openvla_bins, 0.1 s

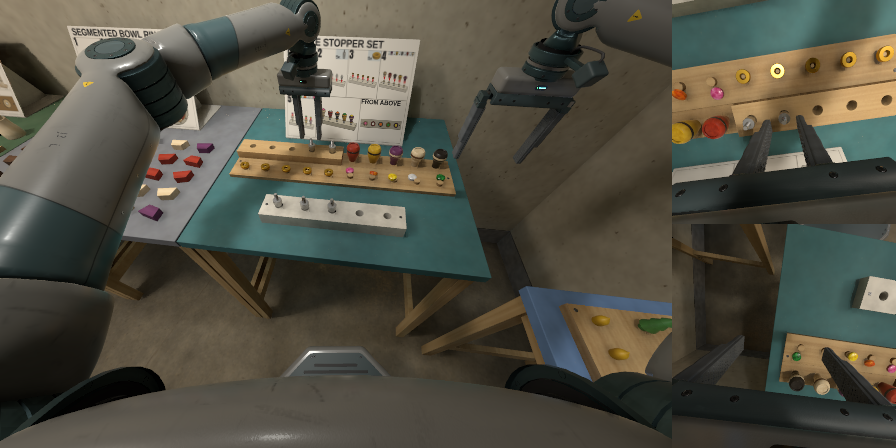R 353 -162 519, 0 59 81, -99 -10 7, 128. L -76 -273 677, 0 59 80, -99 -10 8, 40. Base. Camera 470, 0 -59 -80

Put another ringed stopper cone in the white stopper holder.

128 128 128 128 128 128 255 127 132 134 128 128 128 81 128 128 128
